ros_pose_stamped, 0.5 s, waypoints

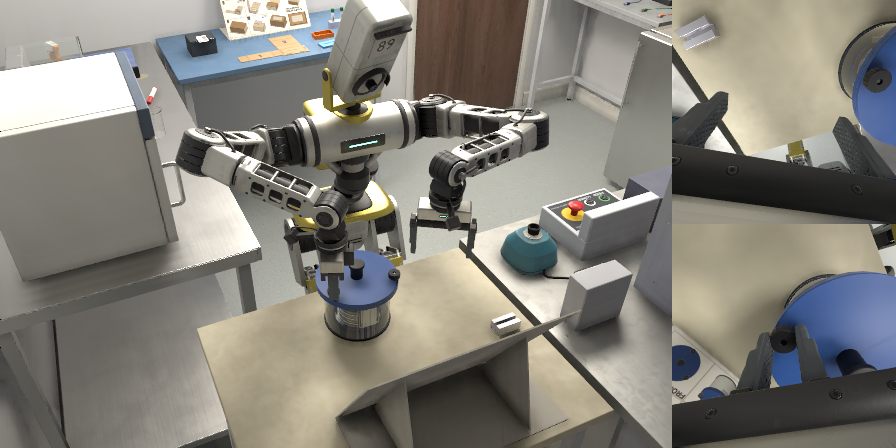R 428 -195 152, 0 0 -100, -94 34 0, 24. L 430 58 188, 0 0 -100, -50 -86 0, 110. Base. Camera 1375 -502 1061, -76 26 -59, 34 94 -3
right_pose: {position: {x: 0.4279, y: -0.1948, z: 0.1516}, orientation: {x: -0.576, y: 0.818, z: 0.001, w: 0.002}}
right_gripper: {position: 0.0242}
left_pose: {position: {x: 0.4300, y: 0.0577, z: 0.1878}, orientation: {x: 0.965, y: -0.261, z: 0.000, w: 0.000}}
left_gripper: {position: 0.1100}
base: {forward: 0.0000, left: 0.0000, turn_left: 0.000}

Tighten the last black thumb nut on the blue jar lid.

right_pose: {position: {x: 0.4271, y: -0.1959, z: 0.1500}, orientation: {x: -0.660, y: 0.751, z: -0.002, w: -0.001}}
right_gripper: {position: 0.0362}
left_pose: {position: {x: 0.4304, y: 0.0575, z: 0.1876}, orientation: {x: 0.964, y: -0.265, z: 0.001, w: 0.000}}
